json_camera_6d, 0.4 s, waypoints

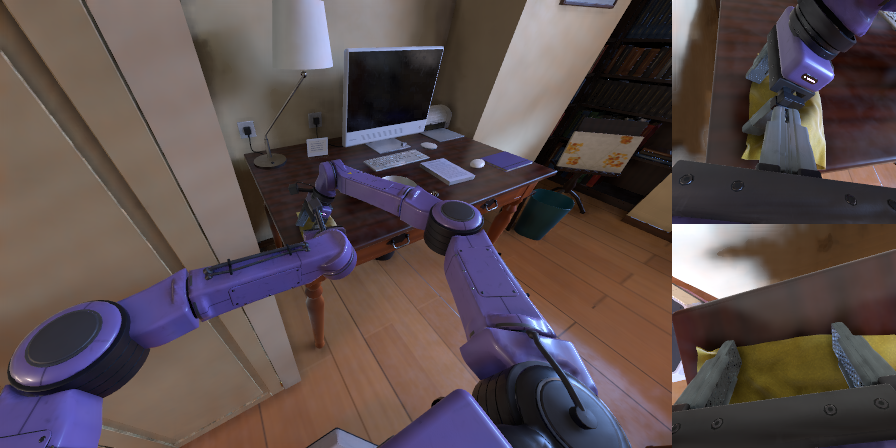R -100 26 723, -44 79 44, -37 -60 71, 92. L -44 18 621, -18 -19 97, 98 -13 16, 2. Camera 506, 0 -76 -65
{"right": {"position": [-0.100, 0.026, 0.723], "rotation": [-0.819, -0.144, -0.555, -0.373, -0.601, 0.707], "gripper": 0.092}, "left": {"position": [-0.044, 0.018, 0.621], "rotation": [-0.095, -0.974, -0.208, 0.979, -0.129, 0.157], "gripper": 0.002}}

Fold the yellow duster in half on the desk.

{"right": {"position": [-0.098, 0.023, 0.730], "rotation": [-0.817, -0.145, -0.558, -0.374, -0.604, 0.704], "gripper": 0.092}, "left": {"position": [-0.050, 0.015, 0.621], "rotation": [-0.095, -0.974, -0.206, 0.979, -0.129, 0.158], "gripper": 0.000}}
